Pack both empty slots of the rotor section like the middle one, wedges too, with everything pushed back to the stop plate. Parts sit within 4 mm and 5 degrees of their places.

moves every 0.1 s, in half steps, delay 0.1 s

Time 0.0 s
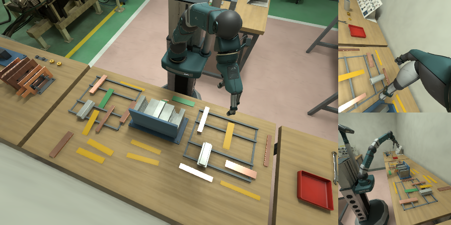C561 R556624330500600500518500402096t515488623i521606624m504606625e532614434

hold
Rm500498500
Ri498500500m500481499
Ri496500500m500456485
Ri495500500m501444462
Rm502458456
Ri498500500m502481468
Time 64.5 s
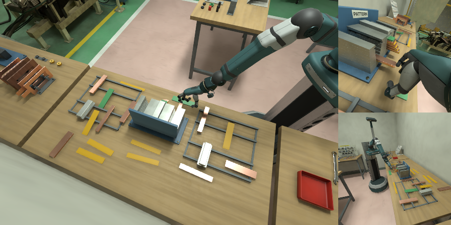C561 R530701371480590462410498543034t515513609i515581611m507544574e627590386

hold
R499500496
hold
hold
R499500496
hold
R499498496
Ri500500501
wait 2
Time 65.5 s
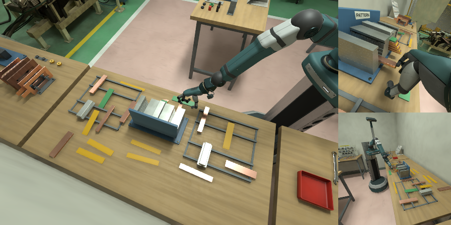C561 R530700370481590461410499543034t515513609i515580610m507544574e627590385

R507488502503498501500t501506497i501495497
R518474503504496501500
R530456475506490500500t501505498
R535444440506484500500t501505499i501495499
R541442415506480498500i501495500
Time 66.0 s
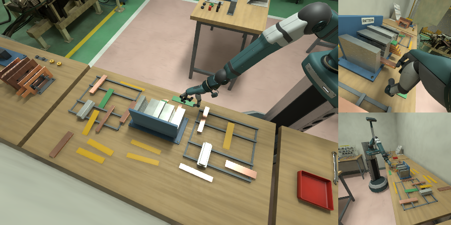C561 R534694367482591463408497538026t516519606i516576608m507544574e630585385

R545450407506478498500
R553470405506476498500t499500500i500499500
R558492403506476500500t500501500
R562506401506474500500t500498500i500498499
R565508403506474500500t501501500i500499500
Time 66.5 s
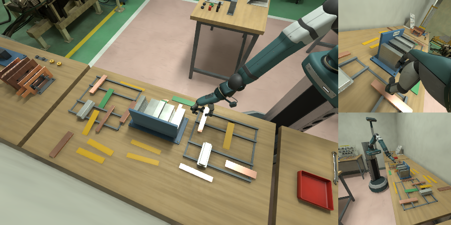C561 R547686344489593465402495519020t516522606i517571607m507544574e637573375

R570510405506474498500t500501500i500498500
R573510408506474500500i500501500
R576510412506474500500i500501500
R579510413506474500500
R584510415506474500500
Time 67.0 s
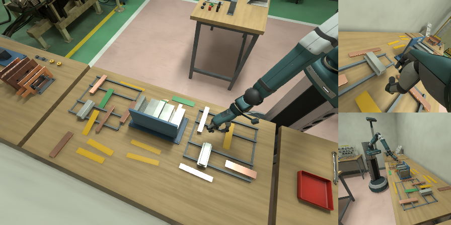C561 R565689322497595470400495495019t517523606i517571607m507544574e643570364

R587510419507472502500
R589508424507472502500
R592510427507472502500
R593510431506472500500
R598510434507472502500
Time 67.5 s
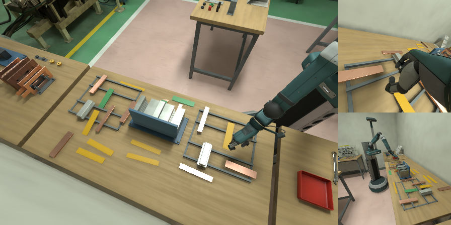C561 R587691303502597476405494470019t517523606i517571607m507544574e650568354

R600510439505472503500
R603510443505472503500
R605512448505470503500
R604512453507470502500
R591510462505474503500
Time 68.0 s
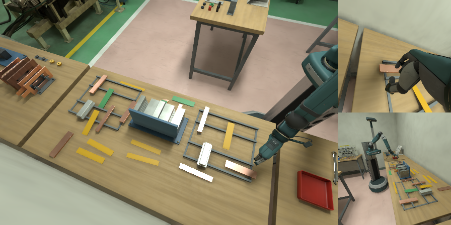C561 R612694289504598482416494447019t517523606i517571607m507544574e659566345

R573506472503480501500
R543502484
R518500492500496500500
hold
hold
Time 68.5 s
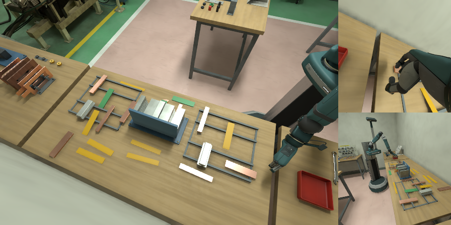C561 R625695285505599485422494437019t517523606i517571607m507544574e665565341

B500500499
B498500493
B495500480
R501500502 B492500464
B489501450
R499500503 B487501439
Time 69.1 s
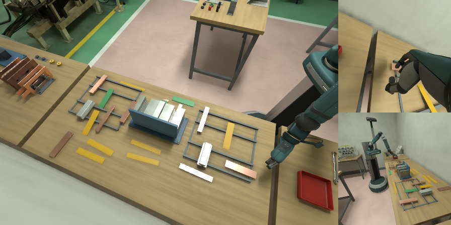C561 R621695290504599484419494441019t517523606i517571607m507544574e664565344

R499500503 B484501430
B483501425
B482501422
B483501423
R498500501 B484501427
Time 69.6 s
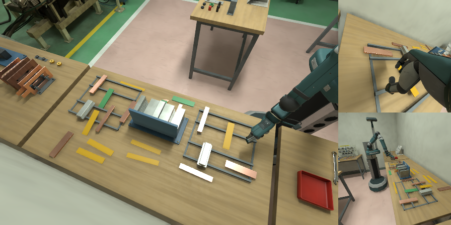C561 R607695318500599484407494463019t517523606i517571607m507544574e661565360

B486501434
B487501444
R500500500 B490501456
B493500471
R499500498 B497500486
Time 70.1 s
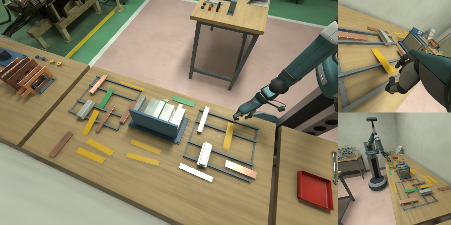C561 R600695346497599484401494484019t517523606i517571607m507544574e663565375

R499500498 B501500497
B507500501
B514500501
B520500500
B526500500
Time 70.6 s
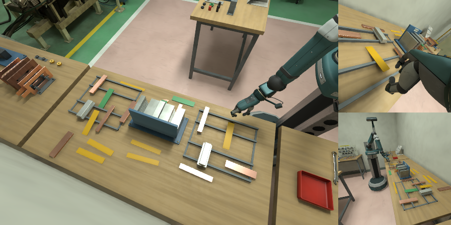C561 R597695350496599484401494486019t517523606i517571607m507544574e661565377

B531500500
R500500500 B537500500
B543500500
B548500500
B553500499
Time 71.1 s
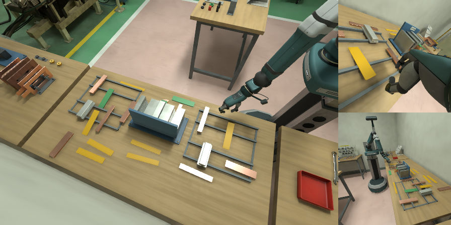C561 R582695356496599484401494486019t517523606i517571607m507544574e645565384

B557500499
B562500499
B565500500
B568500499
B571500499
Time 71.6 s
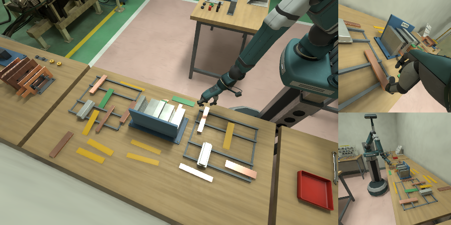C561 R554695368496599484401494487019t517523606i517571607m507544574e617565395

B574500499
B576500500
B577500499
B578500499
B578500499
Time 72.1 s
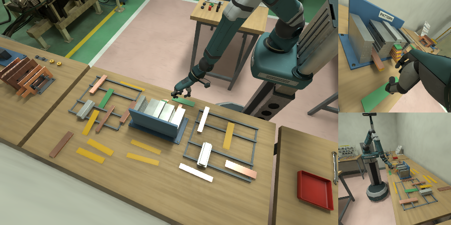C561 R519695383496599484401494487019t517523606i517571607m507544574e582565410

B578500500
B578500499
B577500499
B575500499
B573500500
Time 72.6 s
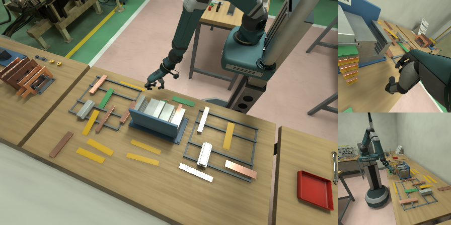C561 R481695399496599484401494487019t517523606i517571607m507544574e545565425

B570500500
B567500499
B564500499
B560500499
B555500500
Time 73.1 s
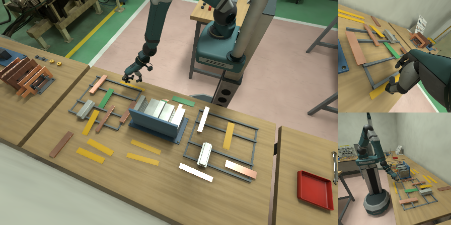C561 R448695413496599484401494487019t517523606i517571607m507544574e512565439

B550500500
B545500500
B540500499
B535500499
B529500500
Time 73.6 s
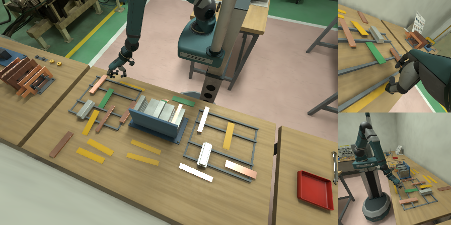C561 R425695422496599484401494487019t517523606i517571607m507544574e489565449

B523500500
B517500500
B510500500
hold
hold
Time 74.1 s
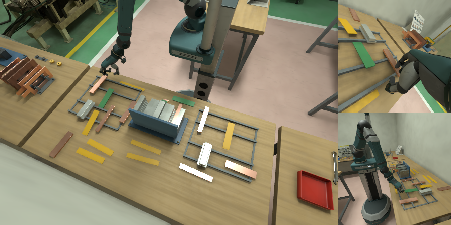C561 R415695427496599484401494488019t517523606i517571607m507544574e479565453

hold
hold
hold
R498500475502494499500
R497502446504486501500
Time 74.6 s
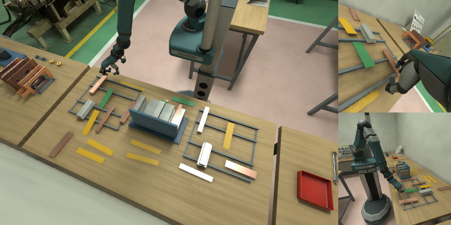C561 R415695427496599484401494488019t517523606i517571607m507544574e479565453

R496504419504478501500
R497504402507474502500
R500504392507472502500
R506502391505472503500
R512504391505474503500
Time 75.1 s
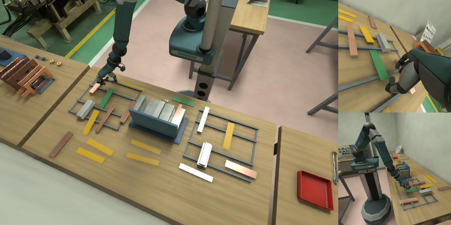C561 R414696407498599489405495469019t517523606i517571607m507544574e479568444

R516504389505474503500
R520504390507472502500
R525502391505474503500
R530502393505474503500
R532502394505474503500
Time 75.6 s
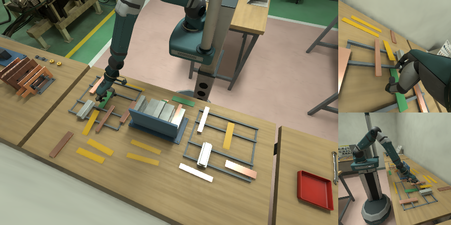C561 R418697380499600494415496447019t517523606i517571607m507544574e482574431

R537504395505474503500
R540504398503476503500
R544504399503476503500
R547502400503474503500
R551504401503474503500
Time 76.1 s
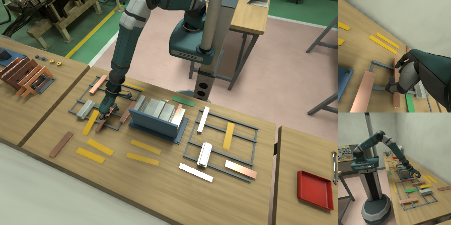C561 R426698354497600498430497429019t517523606i517571607m507544574e487581419

R555504404503476503500
R557504405503476503500
R560506408503476503500
R563510412503476503500
R566510413503476503500
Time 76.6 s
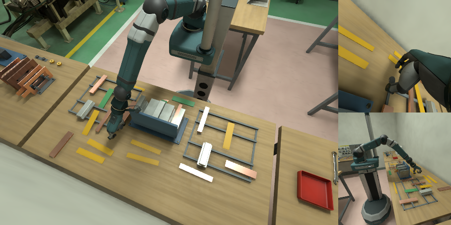C561 R440700329494600502447498415019t517523606i517571607m507544574e494590409

R568512414503478503500
R570512418501478504500
R570514424501480504500
R563512435501482504500
R548508453501486502500
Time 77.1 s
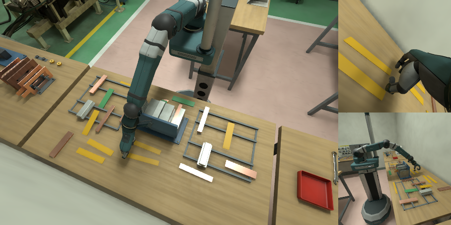C561 R456703308491599504465500406019t517523606i517571607m507544574e502601400

R529504472501492502500
R516502486
R509500495500498500500
hold
hold
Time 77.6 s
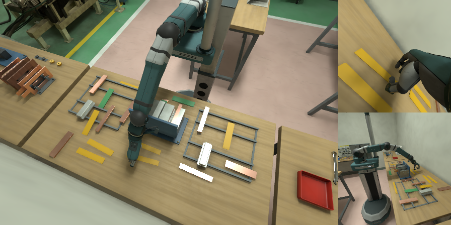C561 R463704301489599504472501404019t517523606i517571607m507544574e506607397

R500500500
hold
R500504500
R500524500498500501500
R502546499496500501500
R502550499
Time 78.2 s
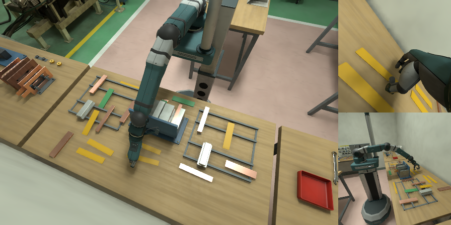C561 R463707301489599503472500404019t517523606i517571607m507544574e506608397

R500538500
R501520502
hold
Ri500500501
hold
Rt501504500i500496501
hold
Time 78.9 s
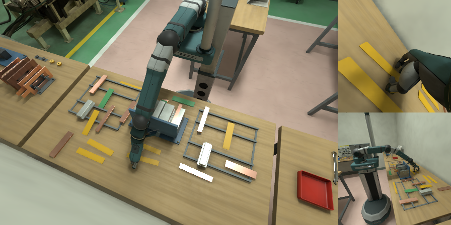C561 R463714301488599502472499404019t517523606i517571607m507544574e506614396

Ri501496501
Rt500503500i500496500
Ri500496500
Ri500496500
Rt500502501i500496501
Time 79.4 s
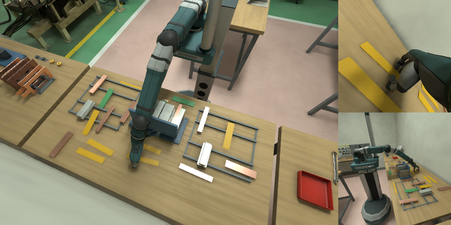C561 R463714301488599502472499404012t517528606i518565607m507544574e506614396

Rt500499500i500500501
Rt500501499i500498499m500500499
Rt501503498i501496498m500500497
R501500502
R501484502t501504499i501495499m500500497
R500462500m500500497
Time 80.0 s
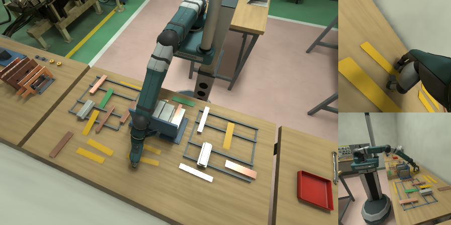C561 R463714301489599502472499404011t518529606i518565607m507544571e506614396

R498430501t500505498i501494498m500500497
R499410503m500500497
R499396503500502500500
R494396506499504498500m500500497
R465416522496514495500
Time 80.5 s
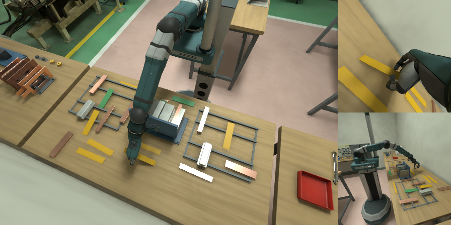C561 R463696301488599502472498404010t518529607i518564608m507544567e506600398

R436442542494524494500
R418464557491530490500m500501498
R414472564489532491500
R415476568489534491500
R414476571489534491500
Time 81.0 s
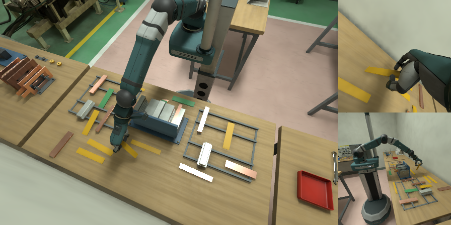C561 R448681311494600497452494412011t518529607i518564608m507545564e501586406

R415476574487534492500
R418476578487534492500
R423476580487532492500
R423478580487532494500
R425478584485532494500
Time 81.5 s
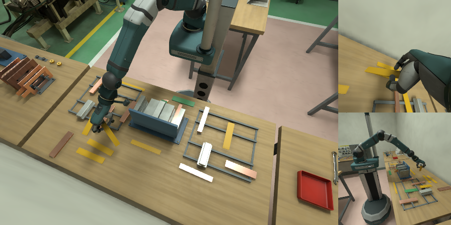C561 R428675330499599486428490431011t518529607i518564608m507545564e494578416

R428478587485534492500
R433476590485534492500
R435476589485534494500
R438478592485532494500
R440478594484532495500
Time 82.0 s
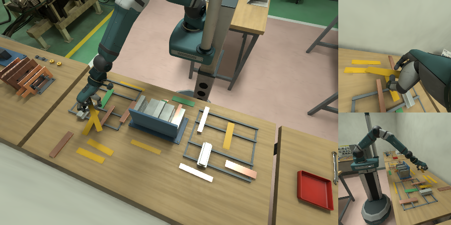C561 R411669351499596472411487457011t518529607i518564608m507545563e488570427

R444476597484534495500
R449478595484532495500
R457480582486526496500
R467486566489520497500
R481490538494512500500
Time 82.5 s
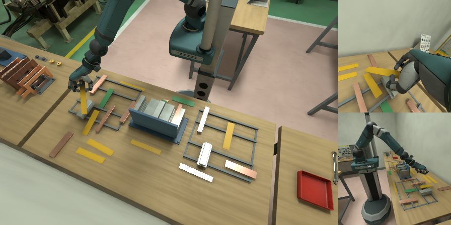C561 R397664373494591460402487486011t518529607i518564608m507545563e486565438

hold
hold
hold
R499500503
hold
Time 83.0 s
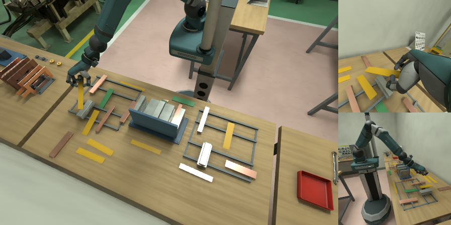C561 R395663378492590458401487491011t518529607i518564608m507545563e485564440

R499500503
R499500503
hold
R501500502
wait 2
B496500500
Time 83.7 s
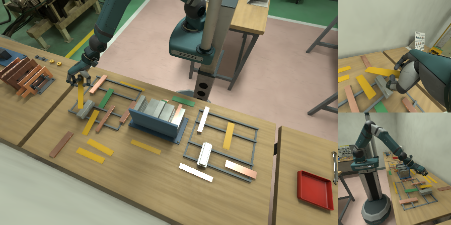C561 R395663378491590458401486491011t518529607i518564608m507545563e485564440

B490500500
B481500500
R504498499500500500500 B472500500
B463500499
B456500499
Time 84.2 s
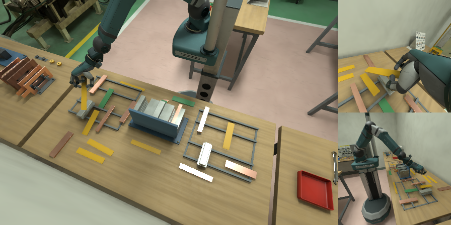C561 R401663376492590458401487491011t518529607i518564608m507545563e492564438

B449500499
B442500499
Rt499505498m500500499 B437500499
B433500499
B430500499
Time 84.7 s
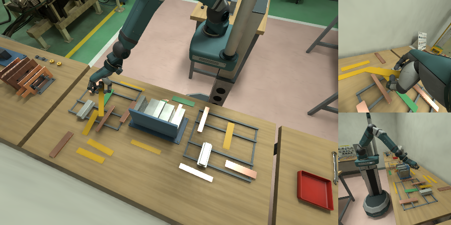C561 R426663365491590458401487492011t518529607i518564608m507545563e516564427

B427500499
B425500499
B425500499
B426500499
B428500499
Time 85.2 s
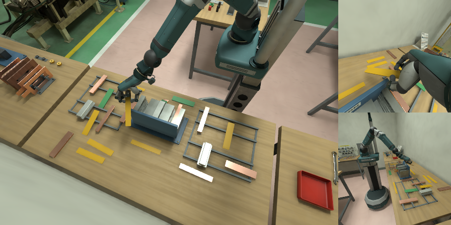C561 R460663351491590458401487492011t517529607i518564608m507545563e551564413

B430500499
B434500499
B439500499
B445500499
B450500499
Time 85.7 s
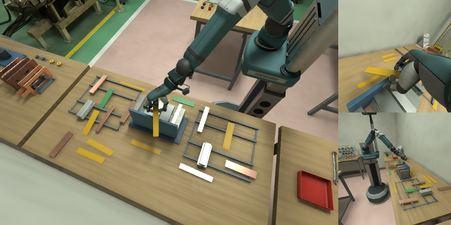C561 R492663338491590458401487492011t517529607i518564608m507545563e583564399

B458500500
B466500500
B474500500
B482500500
B491500500
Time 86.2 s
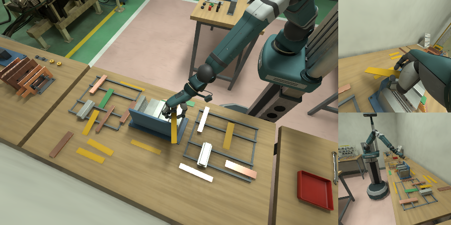C561 R511663330491590458401487492011t517529607i518564608m507545563e602564391

hold
hold
hold
hold
hold
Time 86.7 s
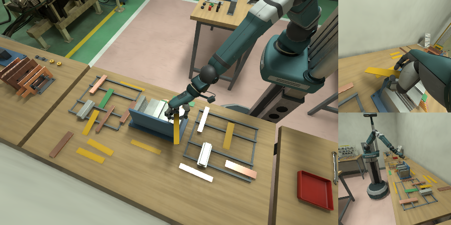C561 R512663329491590458401487492011t517529607i518564608m507545563e604564390

hold
R501496521496506499500
R504492543489514499500
R505486566483522499500
R506488576478526499500
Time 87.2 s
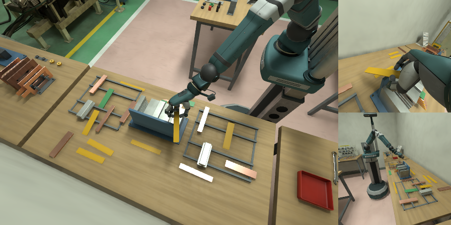C561 R513662333489589455401487497011t517529607i518564608m507545563e604562392

R509492583477528499500
R513500582477528499500
R514520582477528499500
R513540576478526499500
R510564556485518499500
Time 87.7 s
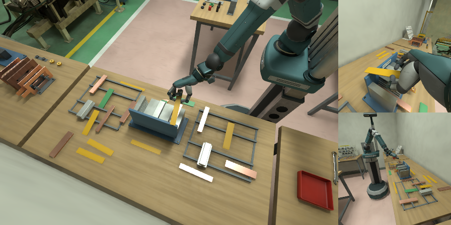C561 R515661353477578442403489524011t517529607i518564608m507545563e606557400

R506574536489512499500
R504564518
R501540510498502501500
R500518506
R501508504
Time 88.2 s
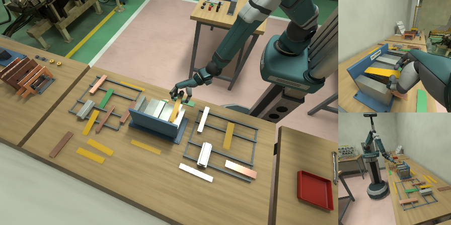C561 R517676361471573438406492534011t517529607i518564608m507545563e599564400

R500502500500500500500
R500500500
hold
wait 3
R501498497
hold
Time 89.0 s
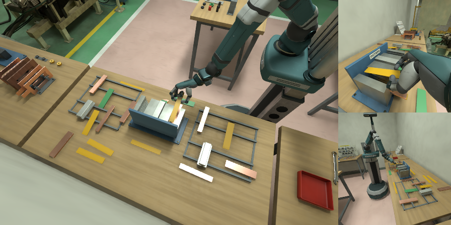C561 R517677361471573438406492534011t517529607i518564608m507545563e598565400

hold
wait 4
R503506501497504497500
R503516501492506494500
R503536501492506496500
R500552500494504500500
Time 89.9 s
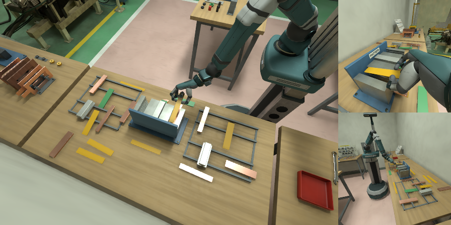C561 R517679361471572436407496537011t517529607i518564608m507545563e598566400

R500562500494504502500
R500560500492504503500
R503542501
R501520502
R501506502
